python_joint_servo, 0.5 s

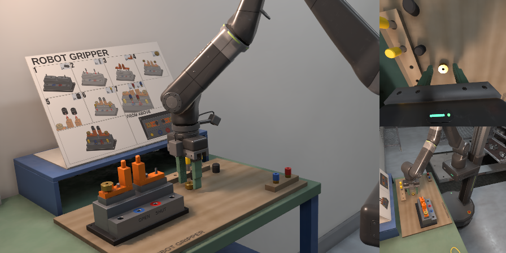R joints -19 52 81 0 47 -52, 588 112 893, 0 0 -100, -95 33 0, 50. Torso joints 515. Base. Camera -28 998 1308, 55 -80 -25, -83 -55 -6
arm.servo_j([-0.330, 0.904, 1.421, 0.001, 0.820, -0.909])
arm.gripper.move(0.050)
torso.move(0.515)
base.move(0.000, 0.000, 0.000)

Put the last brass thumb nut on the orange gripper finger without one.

arm.servo_j([-0.331, 0.903, 1.423, 0.004, 0.818, -0.911])
arm.gripper.move(0.000)
